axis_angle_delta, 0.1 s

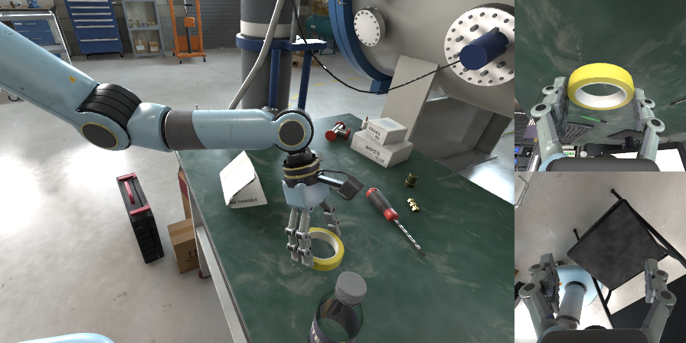R 629 -242 828, 0 0 -100, 0 -100 0, 104. L 658 397 819, 38 -20 -90, 48 88 1, 81. Camera 652 45 1222, -27 77 -58, 94 35 3

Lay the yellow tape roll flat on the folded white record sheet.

right position: 0.0 0.1 0.0; rotation: -0.42 -0.90 0.06 0.1
left position: -3.4 2.0 2.6; rotation: -0.04 0.00 -1.00 6.0; gripper: 7.1
